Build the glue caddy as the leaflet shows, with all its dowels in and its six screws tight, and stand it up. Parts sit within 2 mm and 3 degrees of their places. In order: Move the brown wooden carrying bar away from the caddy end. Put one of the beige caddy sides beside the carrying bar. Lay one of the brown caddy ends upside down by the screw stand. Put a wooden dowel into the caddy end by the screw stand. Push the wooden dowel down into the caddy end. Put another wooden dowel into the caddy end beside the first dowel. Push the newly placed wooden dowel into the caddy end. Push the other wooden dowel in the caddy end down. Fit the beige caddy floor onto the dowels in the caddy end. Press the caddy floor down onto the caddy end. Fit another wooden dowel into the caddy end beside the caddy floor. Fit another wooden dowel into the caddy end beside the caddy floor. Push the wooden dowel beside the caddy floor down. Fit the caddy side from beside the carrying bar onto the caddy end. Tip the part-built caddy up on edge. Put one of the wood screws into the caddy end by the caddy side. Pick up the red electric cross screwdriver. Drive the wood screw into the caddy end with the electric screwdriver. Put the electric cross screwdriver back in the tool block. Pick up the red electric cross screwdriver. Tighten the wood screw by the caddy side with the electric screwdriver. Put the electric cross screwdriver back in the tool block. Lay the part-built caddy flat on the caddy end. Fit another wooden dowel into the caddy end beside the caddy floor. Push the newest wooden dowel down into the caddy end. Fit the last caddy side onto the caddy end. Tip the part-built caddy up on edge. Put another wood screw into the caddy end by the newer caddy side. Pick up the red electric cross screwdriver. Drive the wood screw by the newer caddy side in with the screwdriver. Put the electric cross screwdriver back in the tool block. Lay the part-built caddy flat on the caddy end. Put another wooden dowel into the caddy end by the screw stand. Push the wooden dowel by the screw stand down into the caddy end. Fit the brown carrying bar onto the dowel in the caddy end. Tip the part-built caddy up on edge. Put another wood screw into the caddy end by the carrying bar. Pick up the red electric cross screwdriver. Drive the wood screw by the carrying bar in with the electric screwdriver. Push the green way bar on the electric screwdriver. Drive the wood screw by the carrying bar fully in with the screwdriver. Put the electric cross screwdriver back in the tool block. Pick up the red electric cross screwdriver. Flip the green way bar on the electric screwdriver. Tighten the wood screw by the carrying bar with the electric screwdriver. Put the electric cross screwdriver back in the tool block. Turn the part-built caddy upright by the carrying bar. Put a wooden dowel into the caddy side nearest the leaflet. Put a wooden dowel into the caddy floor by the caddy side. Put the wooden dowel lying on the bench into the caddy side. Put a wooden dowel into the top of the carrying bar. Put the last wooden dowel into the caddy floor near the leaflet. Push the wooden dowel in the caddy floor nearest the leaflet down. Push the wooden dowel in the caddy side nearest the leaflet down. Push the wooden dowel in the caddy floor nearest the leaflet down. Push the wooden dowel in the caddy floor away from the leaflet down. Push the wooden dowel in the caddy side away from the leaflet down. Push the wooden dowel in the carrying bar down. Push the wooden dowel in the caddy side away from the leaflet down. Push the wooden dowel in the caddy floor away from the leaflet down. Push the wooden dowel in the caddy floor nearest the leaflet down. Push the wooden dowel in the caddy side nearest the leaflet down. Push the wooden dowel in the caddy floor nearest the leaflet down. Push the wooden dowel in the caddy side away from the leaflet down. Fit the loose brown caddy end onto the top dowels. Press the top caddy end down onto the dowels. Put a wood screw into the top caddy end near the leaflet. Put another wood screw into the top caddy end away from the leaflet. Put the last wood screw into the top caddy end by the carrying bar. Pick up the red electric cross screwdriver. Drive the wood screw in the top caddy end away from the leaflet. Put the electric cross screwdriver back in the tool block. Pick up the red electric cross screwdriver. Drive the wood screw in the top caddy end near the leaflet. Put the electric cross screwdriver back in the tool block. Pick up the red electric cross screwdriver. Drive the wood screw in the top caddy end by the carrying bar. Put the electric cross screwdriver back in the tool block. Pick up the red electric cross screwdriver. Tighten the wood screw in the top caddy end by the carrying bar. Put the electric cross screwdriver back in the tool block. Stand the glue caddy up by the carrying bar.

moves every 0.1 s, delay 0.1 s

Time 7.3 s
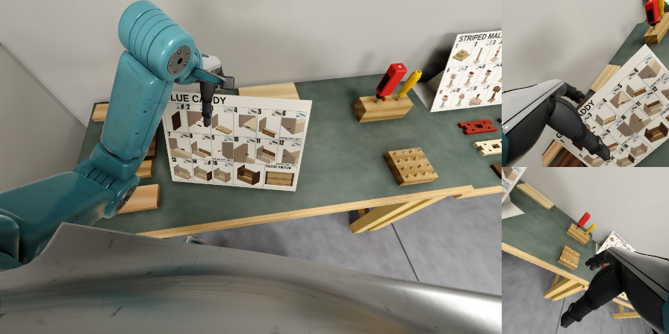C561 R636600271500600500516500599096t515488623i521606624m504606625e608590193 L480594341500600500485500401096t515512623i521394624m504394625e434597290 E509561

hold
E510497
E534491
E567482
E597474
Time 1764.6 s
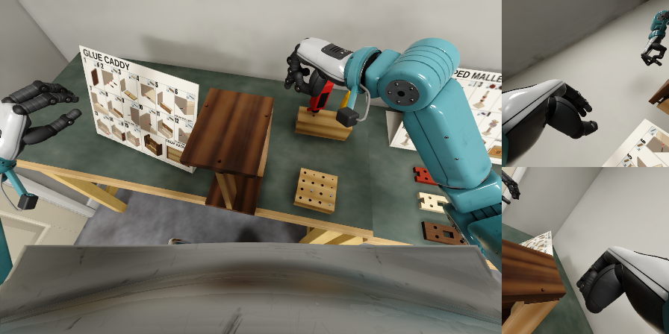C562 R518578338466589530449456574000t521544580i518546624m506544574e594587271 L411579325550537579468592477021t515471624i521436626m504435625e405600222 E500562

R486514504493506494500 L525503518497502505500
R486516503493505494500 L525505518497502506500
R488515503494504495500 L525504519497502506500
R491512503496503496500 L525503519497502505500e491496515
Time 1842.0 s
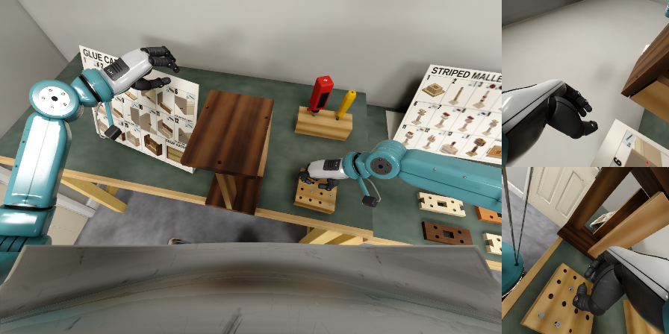C563 R550649313500600499407500537009t518530606i518564608m507544574e621569265 L454585358542565563438572468021t515471624i521436626m504435625e405593256 E500562

R501512499e497502502
R501512499
R501510500
R501509500
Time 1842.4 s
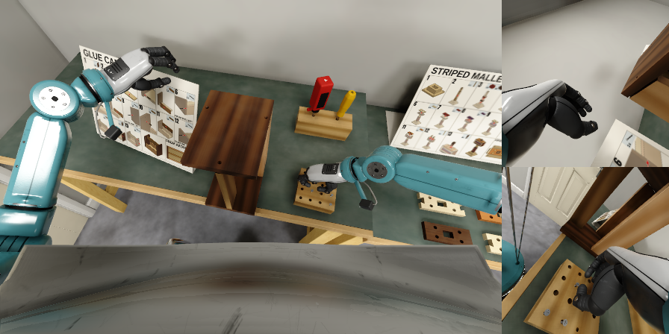C563 R551654313500600499407500537009t518530606i518564608m507544574e620571265 L454586358542565563438572468021t515471624i521436626m504435625e405593255 E500562

R501506500
R501504500
hold
hold
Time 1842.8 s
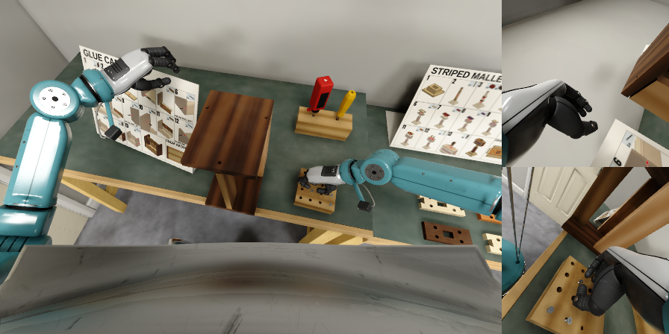C564 R551656313500600499407500537009t518530606i518564608m507544574e619572265 L454586358542565563438572468021t515471624i521436626m504435625e405593255 E500562

hold
R499500500
R499501500
R499502500
R499503500
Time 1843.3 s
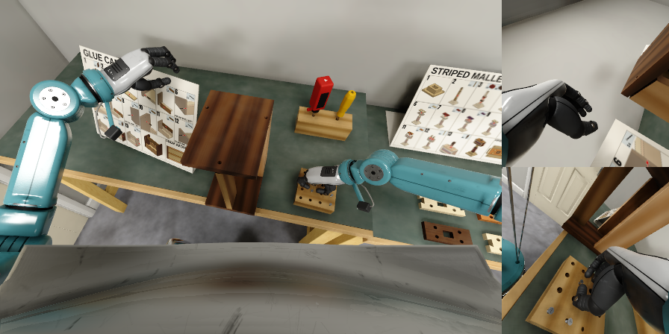C563 R551657313500600499407500537009t518530606i518564608m507544574e619572265 L454586358542565563438572468021t515471624i521436626m504435625e405593255 E500562

R500503499
R500504500
R500504500
R500504500
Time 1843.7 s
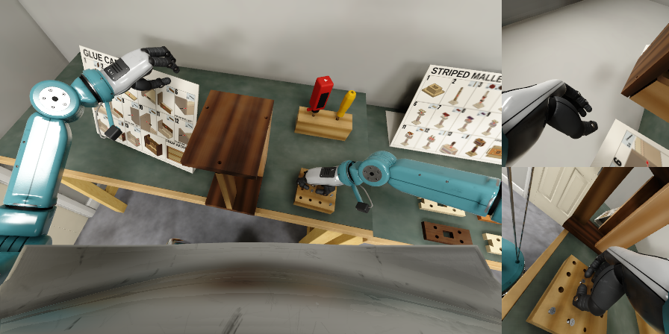C562 R546659312500600500407500538009t518530606i518564608m507544574e613574263 L450587357543565563438572468021t515471624i521436626m504435625e400594255 E500562

R500503500
R499502500
hold
hold
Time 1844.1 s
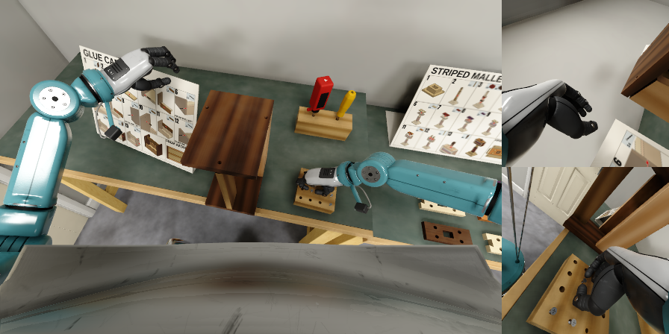C562 R546660312500600499407500538008t518530606i518564607m507544574e613574263 L450587357543565563438572468021t515471624i521436626m504435625e400594255 E500562

hold
hold
hold
Ri500501501
